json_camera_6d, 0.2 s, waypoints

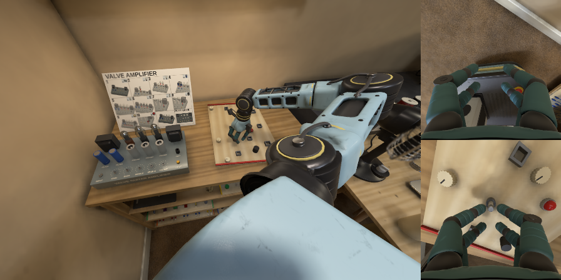R 138 -11 700, 0 64 77, 81 -45 37, 17, tips 19 -15 130, 19 18 130, -19 16 130, -19 -16 130. L -216 865 555, 7 69 72, -60 -55 58, 40, tips 19 28 131, 19 -28 131, -19 -28 131, -19 27 131. Base. Head -47 50. Camera 1398, 0 -64 -77
{"right": {"position": [0.138, -0.011, 0.700], "rotation": [-0.584, -0.624, 0.518, 0.812, -0.452, 0.371], "gripper": 0.017, "thumb": [0.019, -0.015, 0.130], "index": [0.019, 0.018, 0.130], "middle": [-0.019, 0.016, 0.130], "ring": [-0.019, -0.016, 0.130]}, "left": {"position": [-0.216, 0.865, 0.555], "rotation": [-0.797, 0.474, -0.375, -0.600, -0.546, 0.585], "gripper": 0.040, "thumb": [0.019, 0.028, 0.131], "index": [0.019, -0.028, 0.131], "middle": [-0.019, -0.028, 0.131], "ring": [-0.019, 0.027, 0.131]}, "base": [0.000, 0.000, 0.000], "head": [-0.822, 0.874]}

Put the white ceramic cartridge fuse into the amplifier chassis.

{"right": {"position": [0.138, -0.011, 0.700], "rotation": [-0.584, -0.625, 0.518, 0.812, -0.451, 0.371], "gripper": 0.018, "thumb": [0.019, -0.015, 0.131], "index": [0.019, 0.015, 0.131], "middle": [-0.019, 0.016, 0.131], "ring": [-0.019, -0.016, 0.131]}, "left": {"position": [-0.216, 0.866, 0.555], "rotation": [-0.797, 0.475, -0.374, -0.600, -0.545, 0.585], "gripper": 0.040, "thumb": [0.019, 0.028, 0.131], "index": [0.019, -0.028, 0.132], "middle": [-0.019, -0.028, 0.132], "ring": [-0.019, 0.028, 0.132]}, "base": [0.000, 0.000, 0.000], "head": [-0.822, 0.874]}
